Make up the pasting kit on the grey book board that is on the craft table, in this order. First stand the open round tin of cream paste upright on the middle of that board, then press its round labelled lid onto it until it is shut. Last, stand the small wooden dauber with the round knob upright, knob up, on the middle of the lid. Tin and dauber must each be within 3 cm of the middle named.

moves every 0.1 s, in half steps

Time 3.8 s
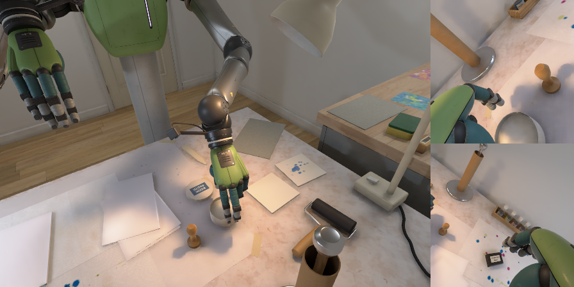C536 R428551358500600500549500413096t515488623i521606624m504606625r487607622l472604602e349549404 L499621355500600500472500596094t515508624i523401626m506398625r490460566l478461559e516562460

L500536500t500495501m500501500e492504499
L500532502t500489502i500504501m500504501r500500498l501499499
L498524500t500495500i501505500m500505500r500500499l501500500
Lt500498499r500500501
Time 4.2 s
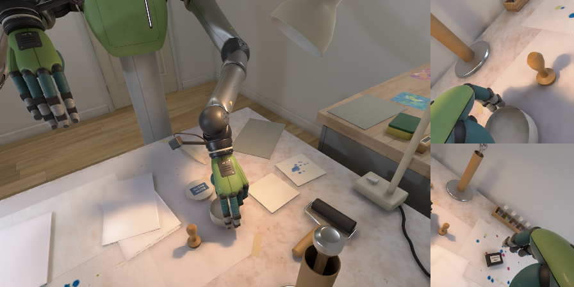C536 R428551358500600500549500413096t515488623i521606624m504606625r487607622l472604602e349549404 L499627355500600500472500596081t515500625i523405626m506402626r490460565l479461559e514564460

L500504500t500500499i500503500m500504500r500500501l500500501
Lt500497500i500504500m501505500
Lt500495500i500504500
Li500504500m500505500
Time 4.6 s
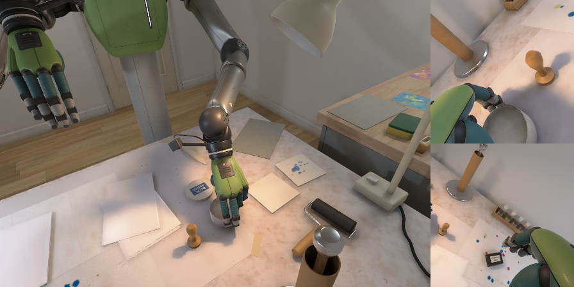C536 R428551358500600500549500413096t515488623i521606624m504606625r487607622l472604602e349549404 L499628355500600500472500596075t515498625i524409626m506407625r490460566l479461560e514564460

Lt500499500i500504500m500505500
Lt500502500i500499500m500505500
Lt500497500i499500500m500501500
Lt500488500i499503500m500502499r500500498l500500499
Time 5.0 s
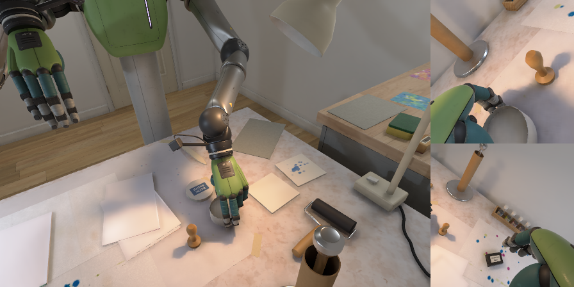C536 R428551358500600500549500413096t515488623i521606624m504606625r487607622l472604602e349549404 L499628355500600500472500596073t515499624i524411626m506412626r490460566l479461560e514564460

Lt500481500i500507500m500505499r500500497l501500497
L500496500t501481500i500509500m500508499r500500497
L500484500t501482499i500510500m500510499r500500497l501499497
L500466502r500500497
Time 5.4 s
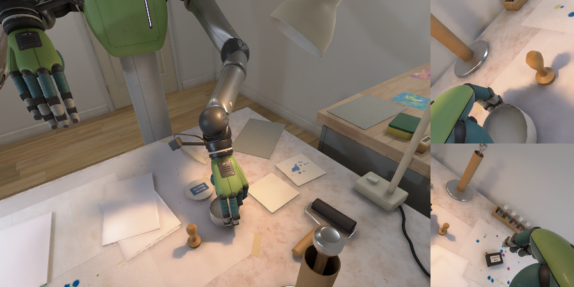C536 R428551358500600500549500413096t515488623i521606624m504606625r487607622l472604602e349549404 L499627355500600500472500596069t515495625i524411625m507411625r490460563l479461556e514563460

L499444504i499510500r500500497l500500498
L503428508500498500500r500500497l500500498
L513422526500496500500
L519426549500492500500r500499497l500499498
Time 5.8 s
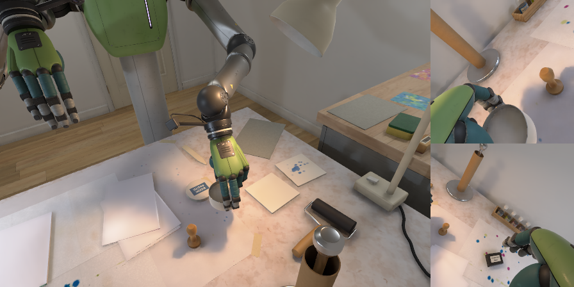C536 R428551358500600500549500413096t515488623i521606624m504606625r487607622l472604602e349549404 L500613358500600500471501596069t515495624i524411625m507411625r490460559l479460554e521561463

L530450573502490500500e563494553
L535476586502490500500
L537492594502490500500r500499499l500499498
L539498598502490500500
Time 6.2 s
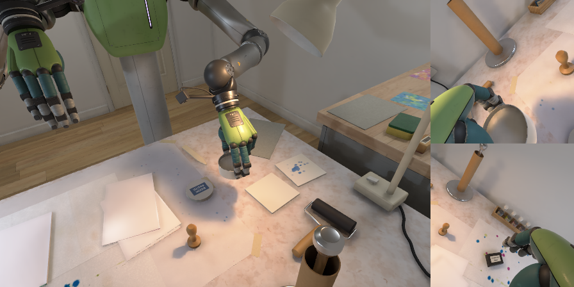C536 R428551358500600500550500413096t515488623i521606624m504606625r487607622l472604602e349549404 L507605376501600500463501593069t515495624i524411625m507411625r490459557l478459552e534561477

L537502596500490500500
L537502594500490500500r499499499
L539502598502488500500e547486585
L539500594502488502500
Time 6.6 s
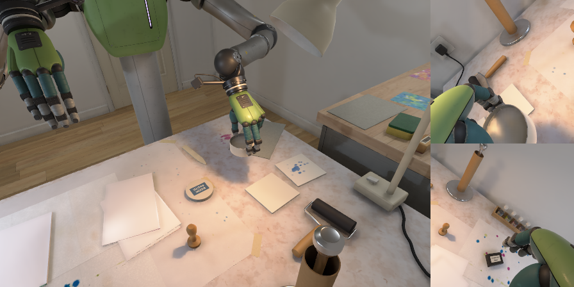C536 R428551358500600500550500413096t515488623i521606624m504606625r487607622l472604602e349549404 L515605397501600499456501590069t515495624i524411625m507411625r490458556l478458551e544560496

L537502594502488502500
L537502596502490500500
L537500594502490500500
L538502592500490500500
